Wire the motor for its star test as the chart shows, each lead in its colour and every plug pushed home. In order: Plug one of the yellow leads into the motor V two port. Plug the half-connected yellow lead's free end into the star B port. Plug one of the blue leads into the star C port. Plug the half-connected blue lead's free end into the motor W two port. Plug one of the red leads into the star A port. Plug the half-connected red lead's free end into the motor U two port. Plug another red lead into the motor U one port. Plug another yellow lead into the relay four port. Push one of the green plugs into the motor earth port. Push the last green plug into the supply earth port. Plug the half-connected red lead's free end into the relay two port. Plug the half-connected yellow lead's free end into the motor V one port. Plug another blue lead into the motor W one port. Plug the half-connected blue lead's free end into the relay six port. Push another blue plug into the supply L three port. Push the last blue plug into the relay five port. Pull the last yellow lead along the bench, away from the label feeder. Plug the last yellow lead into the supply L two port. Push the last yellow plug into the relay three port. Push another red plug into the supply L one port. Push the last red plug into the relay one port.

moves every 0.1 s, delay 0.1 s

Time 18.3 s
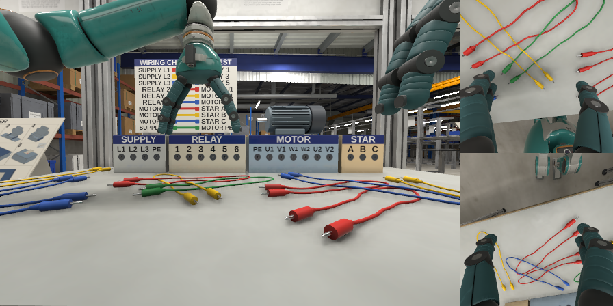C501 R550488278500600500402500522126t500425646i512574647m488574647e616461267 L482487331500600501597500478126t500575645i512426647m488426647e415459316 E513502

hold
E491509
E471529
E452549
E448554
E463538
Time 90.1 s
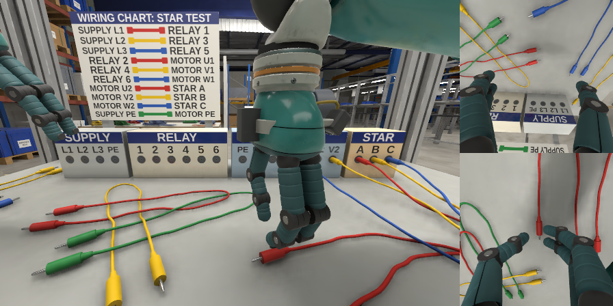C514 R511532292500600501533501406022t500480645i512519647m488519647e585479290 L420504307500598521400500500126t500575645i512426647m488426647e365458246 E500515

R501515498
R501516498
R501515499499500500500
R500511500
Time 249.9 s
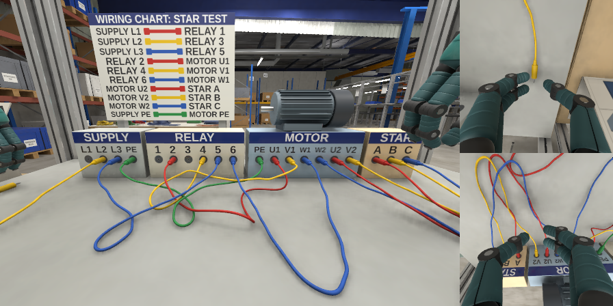C514 R576508310500598522400500500022t500480646i512519647m488519647e630455246 L364528339501600501400501498022t500520645i512481646m488481647e376471265 E500515

hold
L500501500499500501500
L501505499
L502509498500501500500
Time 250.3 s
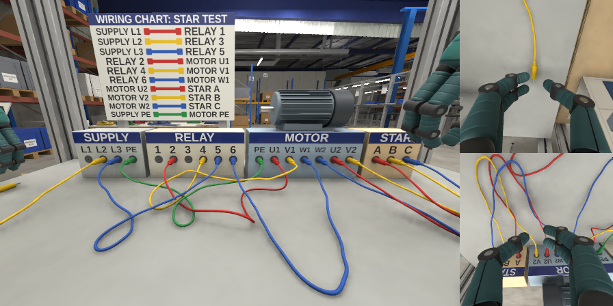C514 R576508310500598522400500500022t500480646i512519647m488519647e630455246 L364528339500600500400500498022t500520645i512481646m488481647e376471265 E500515

L501511497500501500500
L501511497
L502513498499501501500
L501513498
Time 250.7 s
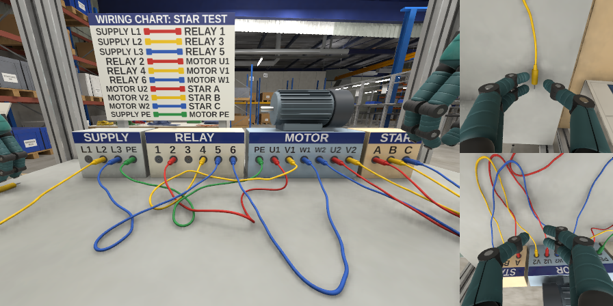C514 R576508310500598522400500500022t500480646i512519647m488519647e630455246 L364533338500600500400500499022t500520645i512481646m488481647e375472264 E500515

L501513498
L500512498
L501510499
L500506500
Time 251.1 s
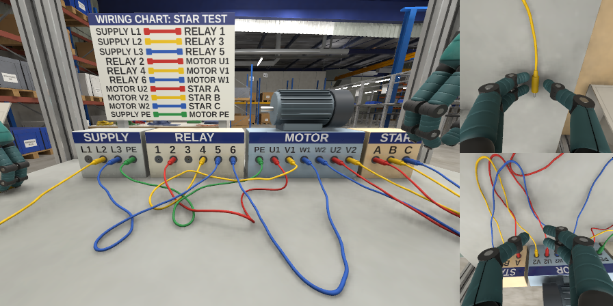C514 R576508310500598522400500500022t500480646i512519647m488519647e630455246 L365539337499600499400499500022t500520645i512481646m488481647e375475264 E500515

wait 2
L500502500
hold
Lt500496500i500504500m500504500
Lt500495500
Li500505500m500504500
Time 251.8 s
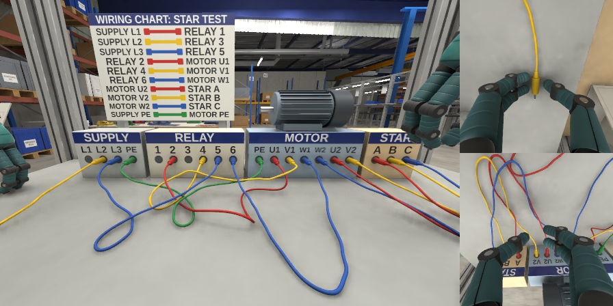C514 R576508310500598522400500500022t500480646i512519647m488519647e630455246 L365539337499600500400499500021t500520645i512482646m488481646e375475264 E500515

Lt500495500i500505500m500504500
Lt500495500i500505500m500504500
Lt500495500i500505500m500504500
Lt500500499i500500499m500504500
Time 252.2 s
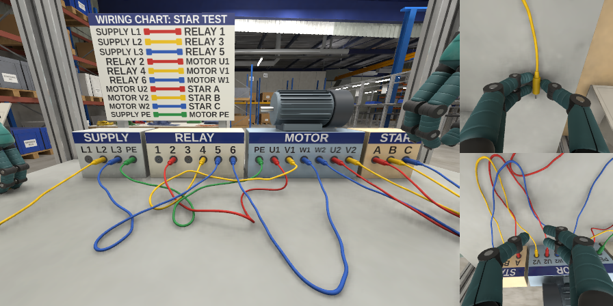C514 R576508310500598522400500500022t500480646i512519647m488519647e630455246 L365539337499600500400499500011t500514646i512487647m488486646e375475264 E500515

L500503500t500498499i500502499m500501500
Lt500494497i500505498m500503498
Lt500489496i500508498m500505498
Lt500488495i500508497m500507497
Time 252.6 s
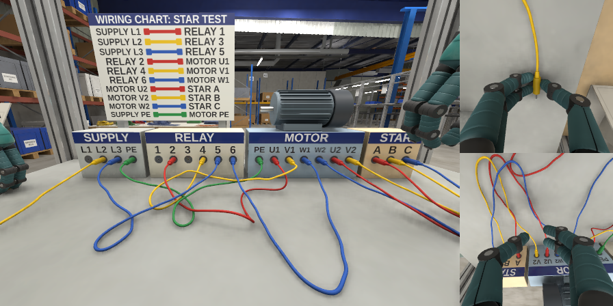C514 R576508310500598522400500500022t500480646i512519647m488519647e630455246 L365539337499600500400499500010t500514645i512488646m488488646e375475264 E500515

L500501500t500489496
L500496500i500508497
L500488500
L500476500
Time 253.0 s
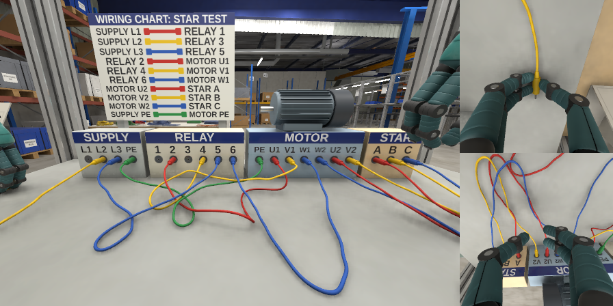C514 R576508310500598522400500500022t500480646i512519647m488519647e630455246 L365539337499600499400499500007t500512645i512488646m488488646e375475264 E500515

L502469501
L512470501
L526476502e500486500
L540482503500501500500
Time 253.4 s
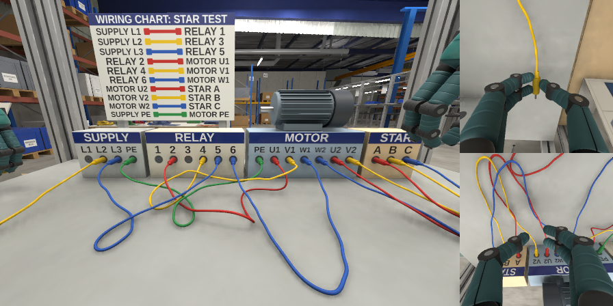C514 R576508310500598522400500500022t500480646i512519647m488519647e630455246 L367528337499600500400499500007t500512645i512488646m488488646e375471263 E500515

L550486504
L555490505501500499500
L555493505
L555495504501500500500
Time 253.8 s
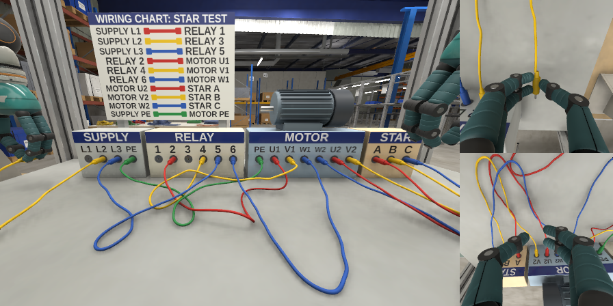C514 R576508310500598522400500500022t500480646i512519647m488519647e630455246 L387521339499600501400499501007t500512645i512488646m488488646e376467265 E500515

L555496504
L555497504e516500516
L556499504501500499500e519500519
L556500504e521502519
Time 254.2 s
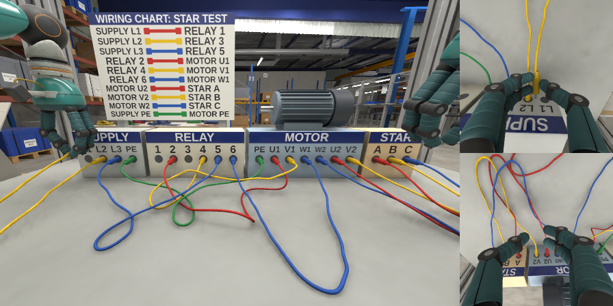C514 R576508310500598522400500500022t500480646i512519647m488519647e630455246 L410519341499600502400499501007t500512645i512488646m488488646e382468272 E500515

L555500504e524503520
L556502504
L556503504501500499500
L556505504
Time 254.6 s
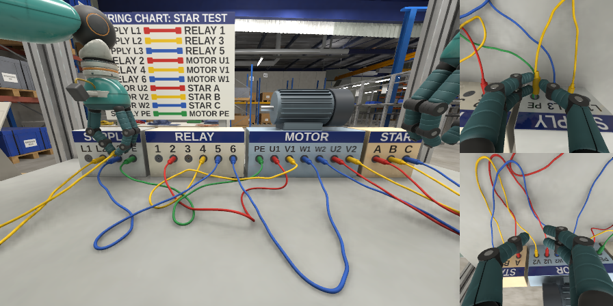C514 R576507310500598522400500500022t500480646i512519647m488519647e630455247 L434519343500600503400500500007t500512645i512488646m488488646e392469280 E500515

L555506504
L554510503501501500500
L551513503
L536515502501500500500e526505509
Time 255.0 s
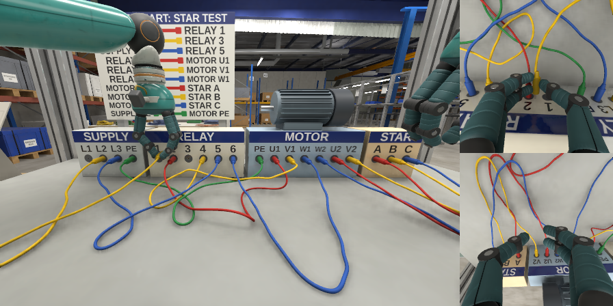C514 R576507310500598522400500500022t500480646i512519647m488519647e630455246 L458522344500600504400500501007t500512645i512488646m488488646e407472289 E500515

L521515501
L509509501
L502504500
hold
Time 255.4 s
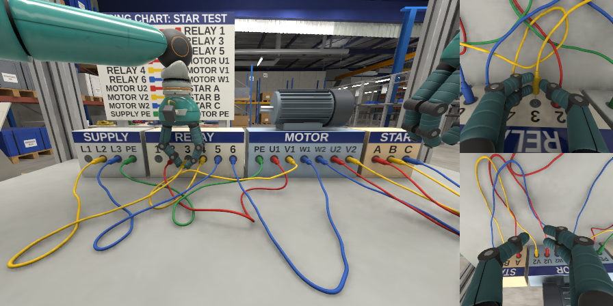C514 R576508310500598522400500500022t500480646i512519647m488519647e630455246 L469528345500600505400500501007t500512645i512488646m488488646e415474291 E500515

hold
Lt500489495i500510496m500509497
L500500502t500487494i500511495m500510496
L499500505
L499499506500499500500t500486494
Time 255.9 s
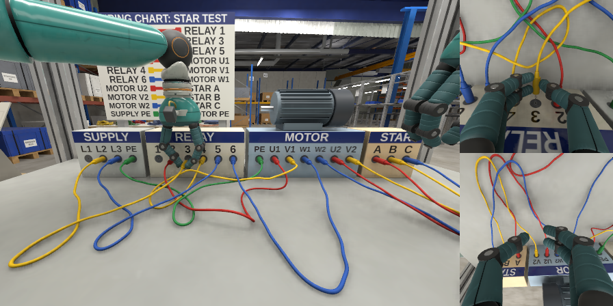C514 R576508310500598522400500500022t500480646i512519647m488519647e630455246 L469528346500600505400500501007t500512645i512489646m488488646e415474291 E500515

L500499505i500511496m500510496
L500499504
L500500505
L500500505
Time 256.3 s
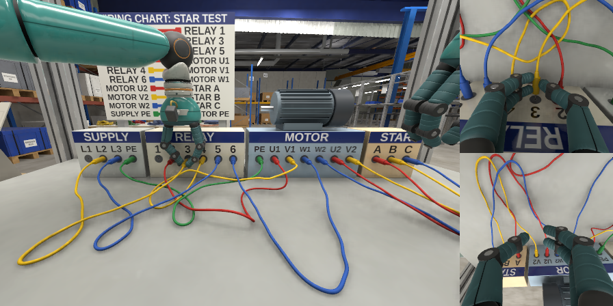C514 R576508310500598522400500500022t500480646i512519647m488519647e630455246 L469527348500600505400500500007t500512645i512488646m488488646e417474292 E500515

L500500505
L500500506
L500500505
hold
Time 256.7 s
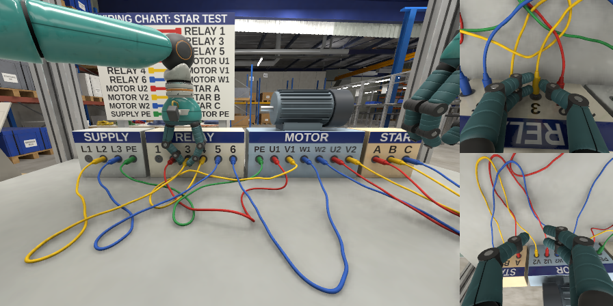C514 R576508310500598522400500500022t500480646i512519647m488519647e630455247 L469527350500600505400500500007t500512645i512488646m488488646e419474292 E500515

hold
L500500501t500492497i500507497m500506498
L500500499501500500500t500499500i500501500m500501500
L500502497505502500500t500501500i500499500m500499500
L499504495509504500500t500502500i500497500m500497500
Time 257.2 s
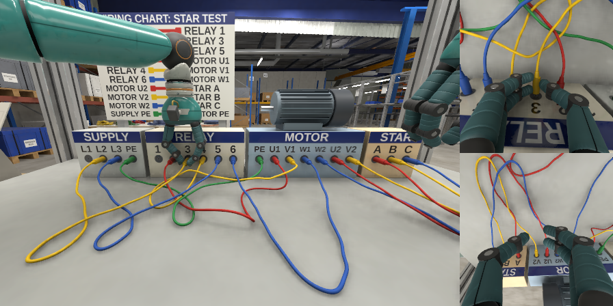C514 R576508310500598522400500500022t500480646i512519647m488519647e630455246 L469527349500600506400500500008t500513646i512488647m488488646e418474292 E500515

L499504496507503500500
hold
L500500500
Lt500501500m500501500
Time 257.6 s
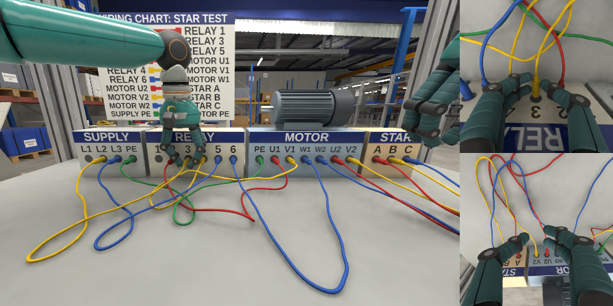C514 R576508310500598522400500500022t500480646i512519647m488519647e630455246 L469528348501599514400500504013t500515645i512485647m488485646e413475291 E500515

Lt500496500i500504500m500503500
L500499500499500500500t500495500i500505500m500504500
Lm500504500
L500500500t500499500i500501500m500501500
Lt500490495i500507497m500507497
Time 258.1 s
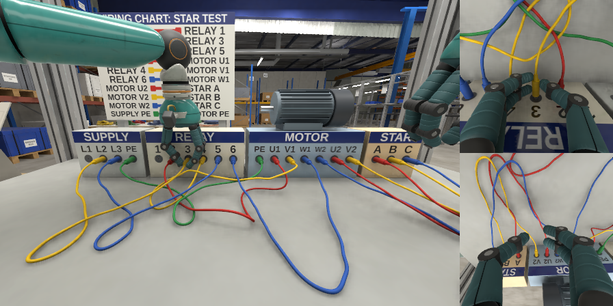C514 R576508310500598522400500500022t500480646i512519647m488519647e630455246 L469528348501599513400500504009t500513646i512488647m488486647e414475291 E500515

L499499500498500500500t500480489i500515493m500514493
L499499500497500500500t500474484i500520490m500520490
L500499502t500475486
L500499503
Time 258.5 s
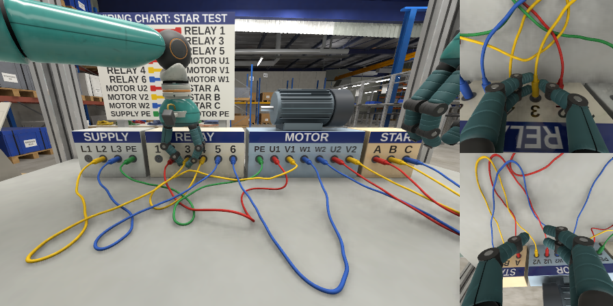C514 R576508310500598522400500500022t500480646i512519647m488519647e630455246 L468528348501599511400500504006t500511645i512489646m488487646e414475291 E500515

L500499505
L500500506
L500500507
L500500508
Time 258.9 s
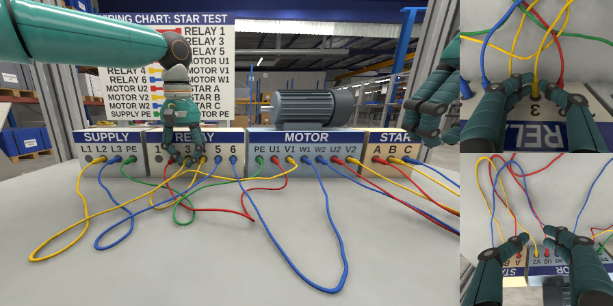C514 R576508310500598522400500500022t500480646i512519647m488519647e630455247 L469528349501600510400500504006t500510645i512489646m488487646e416475292 E500515

L500499508
L500499508
hold
hold
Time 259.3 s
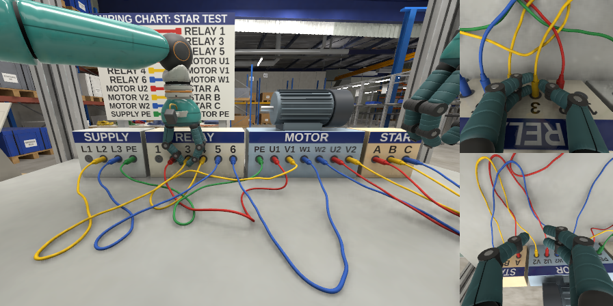C514 R576508310500598522400500500022t500480646i512519647m488519647e630455247 L469528351500600509400500504006t500510645i512489646m488487646e417475292 E500515

hold
L500500502
L500500498m500519491
Lt500483491i500513494m500514494
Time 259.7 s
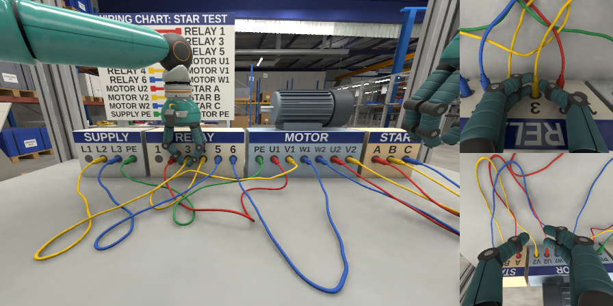C514 R576508310500598522400500500022t500480646i512519647m488519647e630455247 L469528350500599510400500504006t500510645i512489646m488487646e417475292 E500515

Lt500497497i500502498m500503498
Lt500507500i500494500m500496500
Lt500508501i500493501m500495501
L500500499t500508501i500493501m500495501
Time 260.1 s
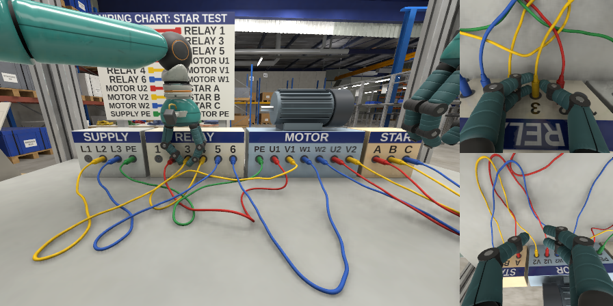C514 R576508310500598522400500500022t500480646i512519647m488519647e630455246 L469528350501599511400500504011t500514644i512487646m488485646e416475291 E500515

L500498499t500505501i500496501
L500489499t500501500i500499500m500499500
L501480496500498500500t500501500i500499500m500499500
L509481481499485500500
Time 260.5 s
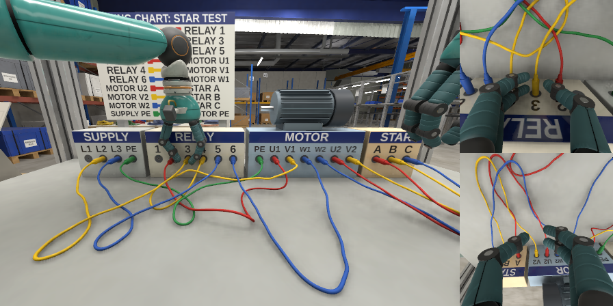C514 R576508310500598522400500500022t500480646i512519647m488519647e630455246 L469525349501599511400500504021t500520645i512482647m488482647e416474291 E500515

L517487466498471500500e497493499
L521494458498463500500e499497500
L522499456498460499500e501501500
L522503456498460499500
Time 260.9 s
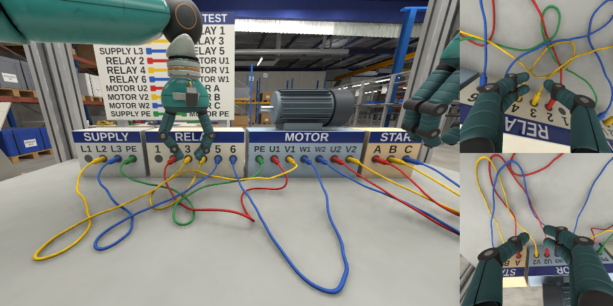C514 R576508310500598522400500500022t500480646i512519647m488519647e630455246 L476520335497600508408501462023t500520645i512481647m488481647e415471291 E500515

L521503457498461499500
L522505456498460498500
L522505457498460498500
L522506456498460498500
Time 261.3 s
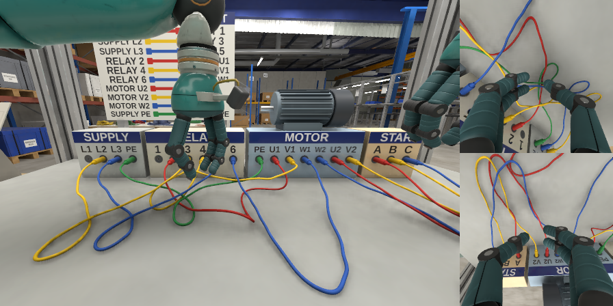C514 R576508310500598522400500500022t500480646i512519647m488519647e630455246 L485522316496600504444501417023t500520645i512481647m488481647e417474292 E500515

L521506456499460498500e511508502
L522506456499460498500e512497503
L522505457499460498500e514493504
L521506456499460498500e517500503
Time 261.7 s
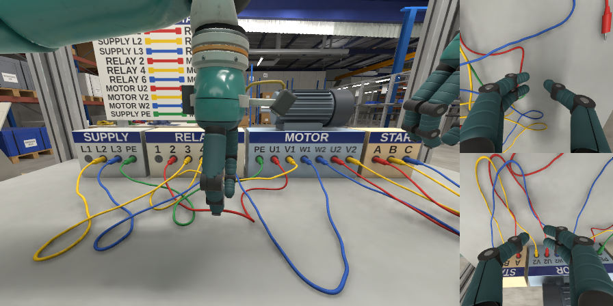C514 R576508310500598522400500500022t500480646i512519647m488519647e630455246 L495525297498600501499501400023t500520645i512481647m488481647e422476293 E500515

L520507458500462498500
L517505466500469499500
L512504476500478499500
L505502488500488499500
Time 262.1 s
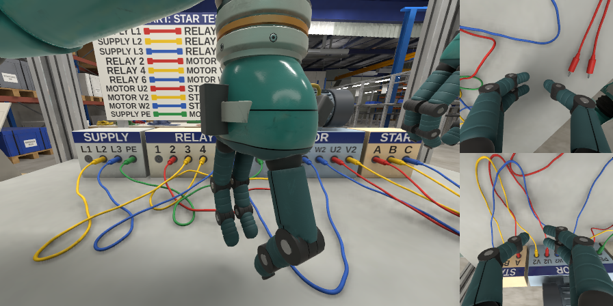C514 R576508310500598522400500500022t500480646i512519647m488519647e630455246 L503527281500600501547501412023t500520645i512481647m488481647e429478294 E500515

hold
L500500500
hold
hold
hold
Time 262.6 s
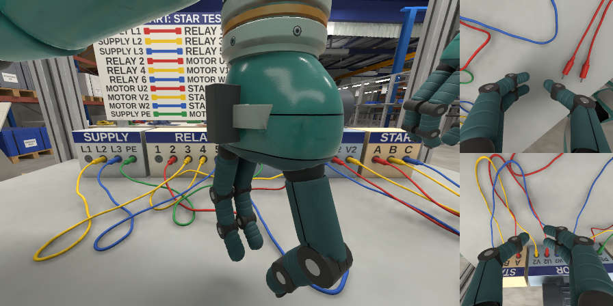C514 R576508310500598522400500500022t500480646i512519647m488519647e630455246 L503528279501600501553501415023t500520645i512481647m488481647e431478294 E500515

B498498500
B490492500
B480484500
B471477500
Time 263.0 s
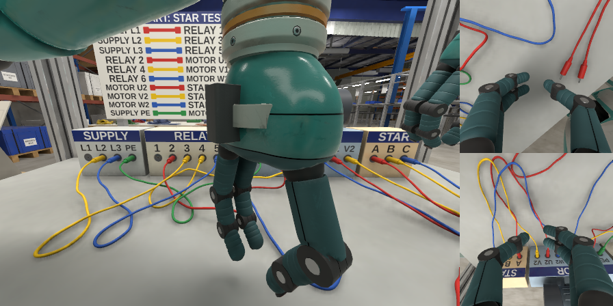C515 R576508310500598521400500500022t500480646i512519647m488519647e630455246 L503528279501600501553500415023t500520645i512481647m488481647e431478294 E500515

B465472499
B462469499
B462469499
B465472500
